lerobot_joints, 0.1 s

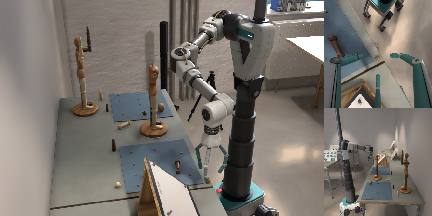R joints 77 -16 -104 75 80 -77 -7, 455 281 53, 0 0 -100, -17 99 0, 83, tips 0 -48 199, 42 24 200, -41 24 200. Torso joints 488. Base. Camera 1297 1287 1050, -46 -76 -47, -85 52 0
{"j1.pos": 76.5, "j2.pos": -15.6, "j3.pos": -103.6, "j4.pos": 74.6, "j5.pos": 79.7, "j6.pos": -77.4, "j7.pos": -6.9, "grip.pos": 48, "thumb_x.pos": 0.0, "thumb_y.pos": -47.9, "thumb_z.pos": 199.3, "index_x.pos": 42.0, "index_y.pos": 24.2, "index_z.pos": 199.9, "middle_x.pos": -41.4, "middle_y.pos": 23.8, "middle_z.pos": 199.7, "t1.pos": 488.0, "forward.pos": 0.0, "left.pos": 0.0, "turn_left.pos": 0.0}

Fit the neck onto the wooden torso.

{"j1.pos": 76.0, "j2.pos": -15.9, "j3.pos": -104.3, "j4.pos": 73.9, "j5.pos": 79.2, "j6.pos": -77.1, "j7.pos": -7.4, "grip.pos": 47, "thumb_x.pos": 0.0, "thumb_y.pos": -47.9, "thumb_z.pos": 199.3, "index_x.pos": 41.7, "index_y.pos": 24.1, "index_z.pos": 199.9, "middle_x.pos": -41.1, "middle_y.pos": 23.9, "middle_z.pos": 199.8, "t1.pos": 488.8, "forward.pos": 0.0, "left.pos": -0.2, "turn_left.pos": 0.0}
